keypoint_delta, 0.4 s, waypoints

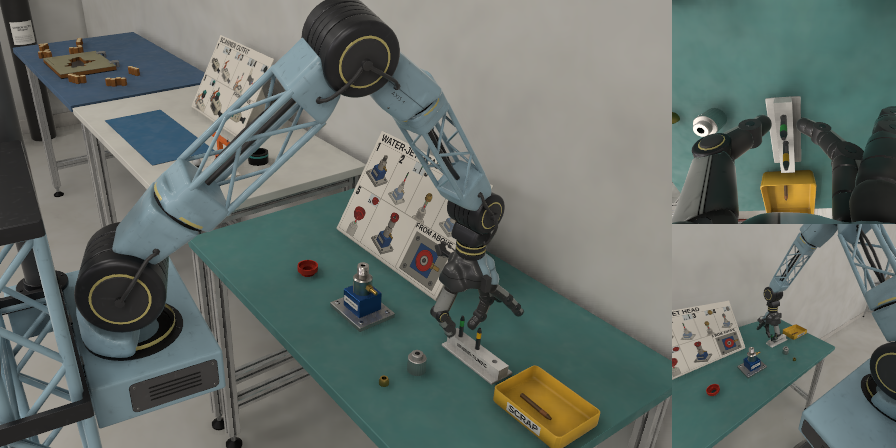R 267 873 1147, 0 100 0, 89 0 45, 33, tips 0 -29 176, 30 123 158, 0 27 178, -30 125 157. Camera 1734, 0 48 88, 100 0 0

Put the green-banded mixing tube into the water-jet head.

R500500500513500506487500493t500507500i500502498m500492500r500499501
